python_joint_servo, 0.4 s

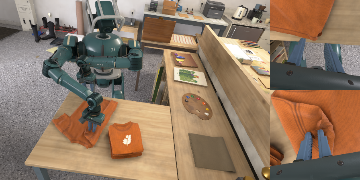R joints 97 9 -107 67 -83 81 81, 547 -43 22, 5 -10 -99, -40 -91 7, 13. L joints 106 -5 -95 104 109 -85 -97, 265 -85 88, -6 10 -99, -40 -91 -7, 40. Torso joints 263. Base. Camera 1180 35 802, -78 16 -61, 11 99 12
right.servo_j([1.686, 0.151, -1.870, 1.174, -1.447, 1.412, 1.410])
right.gripper.move(0.013)
left.servo_j([1.852, -0.084, -1.661, 1.814, 1.910, -1.478, -1.697])
left.gripper.move(0.040)
torso.move(0.263)
base.move(0.000, 0.000, 0.000)

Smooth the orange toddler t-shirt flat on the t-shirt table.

right.servo_j([1.689, 0.170, -1.872, 1.198, -1.450, 1.409, 1.415])
right.gripper.move(0.006)
